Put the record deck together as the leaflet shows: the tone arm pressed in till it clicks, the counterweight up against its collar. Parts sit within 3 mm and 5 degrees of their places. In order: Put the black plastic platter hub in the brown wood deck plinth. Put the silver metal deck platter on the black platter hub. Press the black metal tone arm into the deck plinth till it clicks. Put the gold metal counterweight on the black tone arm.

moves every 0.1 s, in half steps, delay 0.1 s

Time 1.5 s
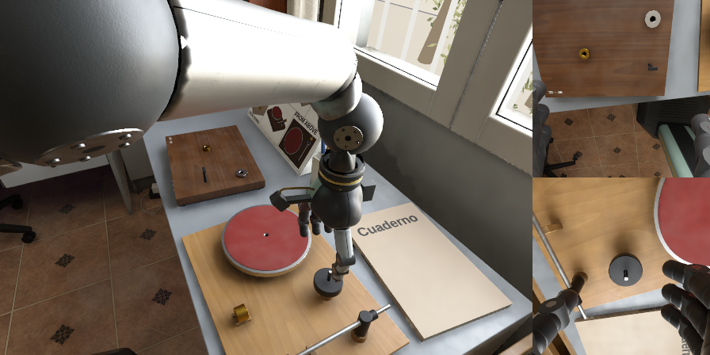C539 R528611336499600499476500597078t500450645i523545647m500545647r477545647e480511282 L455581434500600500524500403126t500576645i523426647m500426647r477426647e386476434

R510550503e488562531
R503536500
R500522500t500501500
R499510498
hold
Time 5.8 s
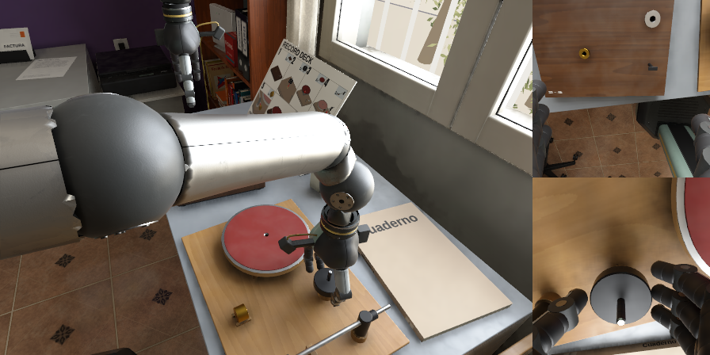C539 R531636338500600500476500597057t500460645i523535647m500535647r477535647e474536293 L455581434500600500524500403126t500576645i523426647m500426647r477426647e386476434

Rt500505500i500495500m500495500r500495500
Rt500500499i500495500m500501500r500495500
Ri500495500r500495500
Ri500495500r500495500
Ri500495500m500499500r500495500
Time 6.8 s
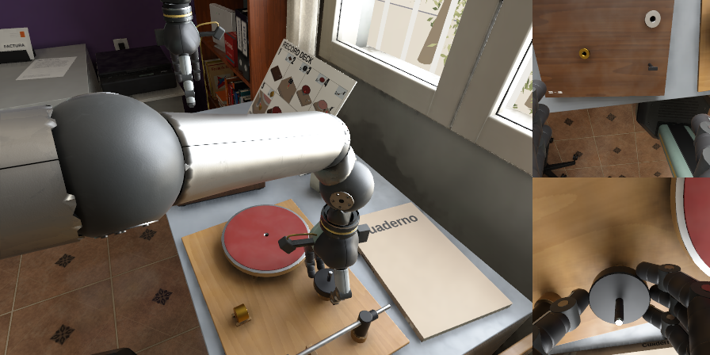C539 R531635339500600500476500597054t500461645i523522647m500533647r477526647e475535293 L455581434500600500524500403126t500576645i523426647m500426647r477426647e386476434

R498472497t500525493i500490496m500488497r500487496 L489516496
R496462495t500531490i500486495m500485496r500484495 L488522494
R495452496t500528491m500485496 L486528495
R494448495t500529491i500485495m500483496r500483495 L484532495
R490446497 L481534494
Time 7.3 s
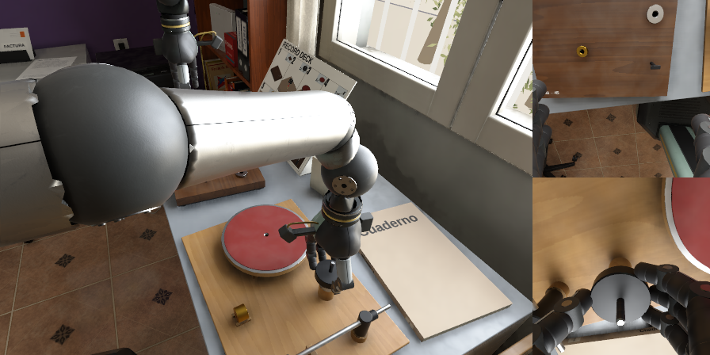C539 R531627339500600500476500597049t500465644i523520646m500532646r477525646e477529291 L453586433500600500523500403126t500576645i523426647m500426647r477426647e385478436

R480454500 L484532495
R467464499 L484530495
R457472499 L482530493
R453474500 L484532492
R454478502 L487528492
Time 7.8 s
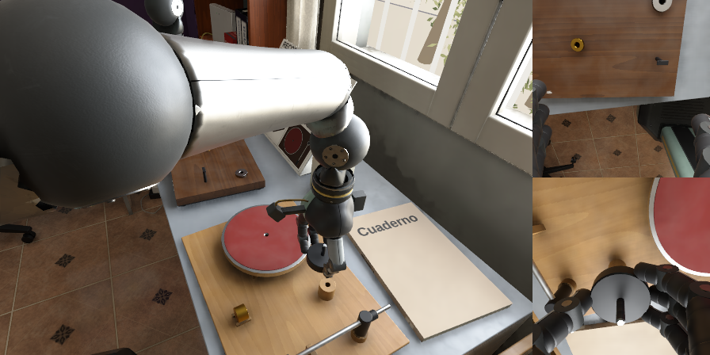C539 R525617339501600500476500597049t500465644i523520646m500532646r477525646e480519284 L448596432500600500524500403126t500576645i523426647m500426647r477426647e385483439

R463484500 L490522493
R474490499 L492516496
R484492499 L493510498
hold
R496496498
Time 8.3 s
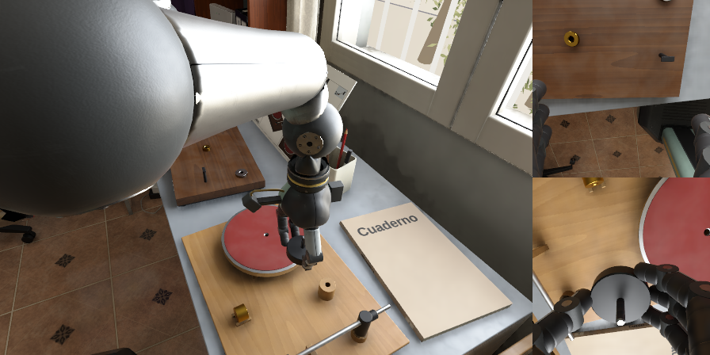C539 R517613340500600500476500597049t500465644i523520646m500532646r477525646e482515279 L446602431500600500524500403126t500576645i523426647m500426647r477426647e385486440

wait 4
L498498497
R500498497 L496496495
hold
hold
hold
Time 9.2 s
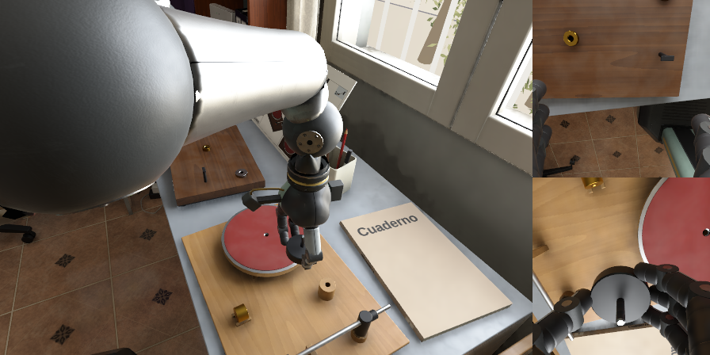C539 R517613340500600500476500597049t500465644i523520646m500532646r477525646e482515279 L446602431500600500524500403126t500576645i523426647m500426647r477426647e385486440

B501503501
B504511505
B507522510
R498500507 B510532515
B513541520
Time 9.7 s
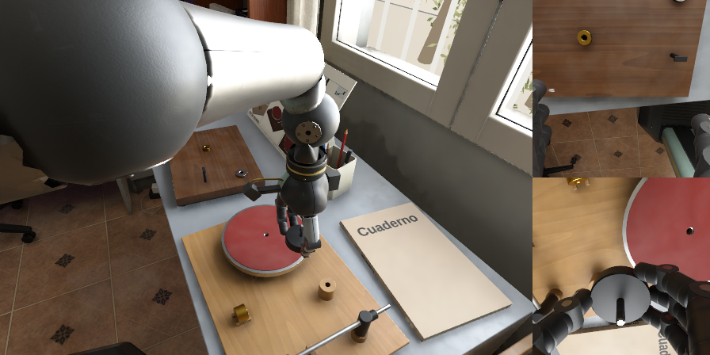C539 R517613349500600501475499597049t500465644i523520646m500532646r477525646e482515286 L444601438500600501526501403126t500576645i523426647m500426647r477426647e383486445

L496500505 B516549523
B518554526
B518558527
B518559528
B519559528
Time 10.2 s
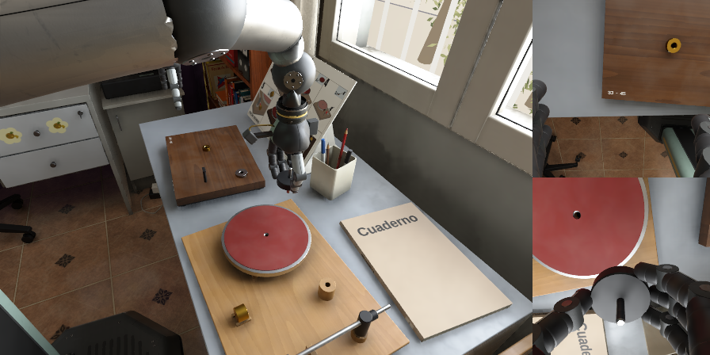C539 R513613393500600500466500594049t500465644i523520646m500532646r477525646e485515324 L432602475500600500534500406126t500576645i523426647m500426647r477426647e372486474

B518556527
R500498493 B516553525
B514546521
B512536517
B509527513
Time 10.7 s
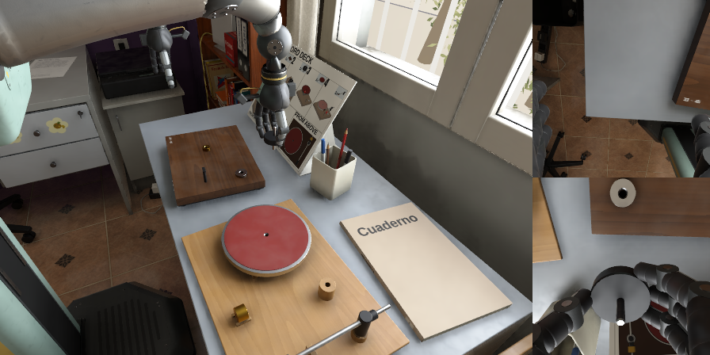C539 R506613433500600500458500591049t500465644i523520646m500532646r477525646e483515365 L418602508500600500542500409126t500576645i523426647m500426647r477426647e356486504

B506517509
hold
hold
hold
hold
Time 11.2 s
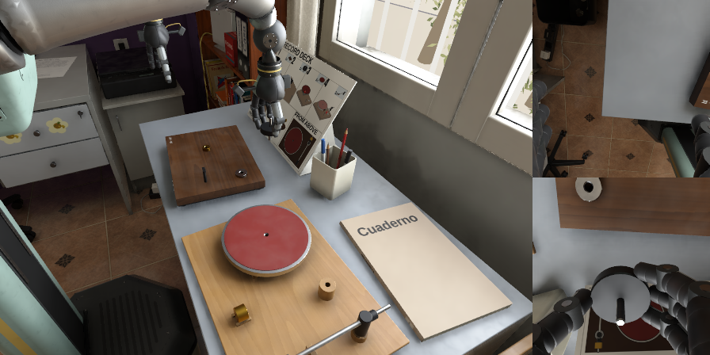C539 R503613444500600500455500589049t500465644i523520646m500532646r477525646e483515376 L413601517500600500545500411126t500576645i523426647m500426647r477426647e352486512

hold
hold
hold
hold
R499498496 L499496496
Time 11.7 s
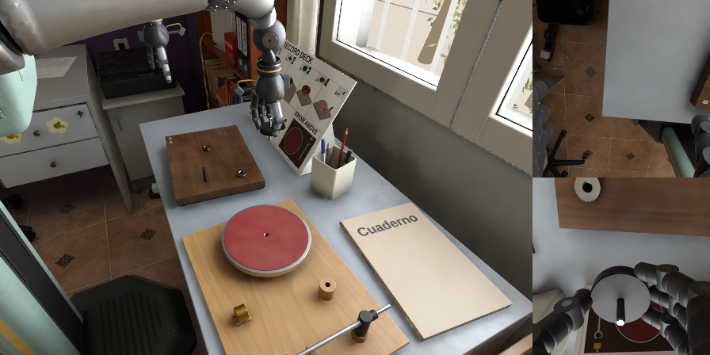C539 R503613445500600500455500589049t500465644i523520646m500532646r477525646e482515377 L413602517500600500545500411126t500576645i523426647m500426647r477426647e352486512

R492498499
R484500502
R475502506
R464502509
R452502513
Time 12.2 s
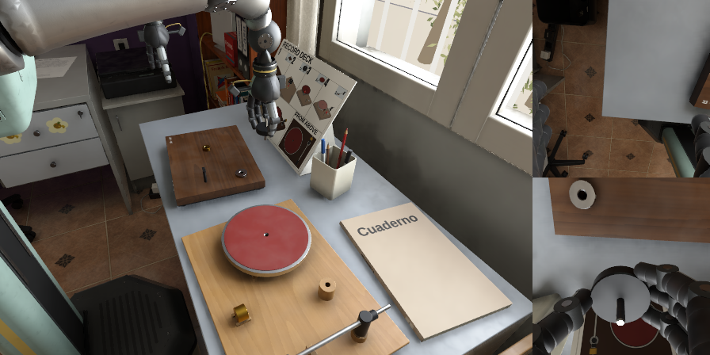C539 R499614446500600500455500589049t500465644i523520646m500532646r477525646e482516377 L413602517500600500545500411126t500576645i523426647m500426647r477426647e352486512

R445504513
R441506514
R442508516
R443508517
R442506518
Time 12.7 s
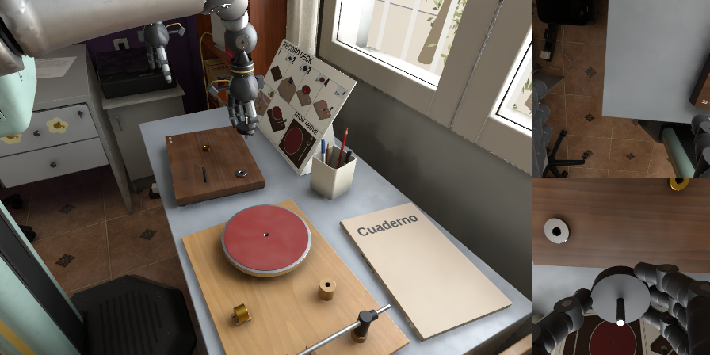C539 R485616451500600500455500589049t500465644i523520646m500532646r477525646e480517381 L413602517500600500545500411126t500576645i523426647m500426647r477426647e352486512

R439506518
R440506517
R440506517
R443506517
R454504515
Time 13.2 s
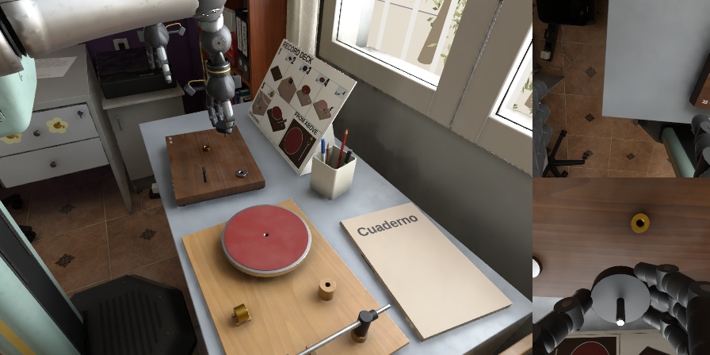C539 R469618456500600500455500589049t500465644i523520646m500532646r477525646e475520387 L413602517500600500545500411126t500576645i523426647m500426647r477426647e352486512

R463502510e478500521
R476502505
R486500501
hold
hold
